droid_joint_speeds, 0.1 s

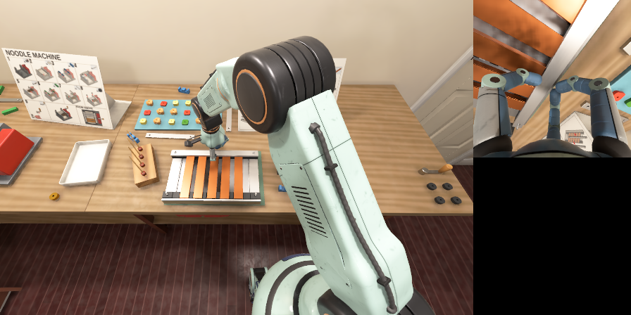R joints -32 45 90 -5 39 36, 486 298 45, 5 1 -100, 100 -1 5, 19, tips 0 -26 133, 8 10 130, -8 10 130. Torso joints 321. Base. Head 0 57. Camera 38 210 696, 54 0 -84, 0 -100 0

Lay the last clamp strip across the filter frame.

[-0.01, -0.22, -0.03, 0.02, 0.24, -0.02, 0.76, 0.000, -0.011, -0.004, 0.061, 0.015, 0.008, -0.061, 0.014, 0.010, 0.000, 0.000, 0.000, 0.00, 0.00, 0.00]
